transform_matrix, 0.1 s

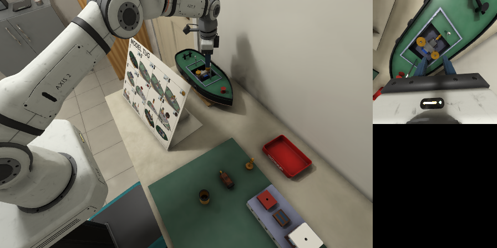R 774 157 135, -1 0 -100, 70 71 0, 40. Base. Camera 307 -386 675, 28 50 -82, 79 -60 -10
matrix: -0.710 0.705 -0.007 0.774 0.705 0.710 0.001 0.157 0.006 -0.004 -1.000 0.135; gripper: 0.040
base: 0.000 0.000 0.000

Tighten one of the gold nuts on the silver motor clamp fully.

matrix: -0.709 0.705 -0.004 0.774 0.705 0.709 0.003 0.158 0.005 0.000 -1.000 0.117
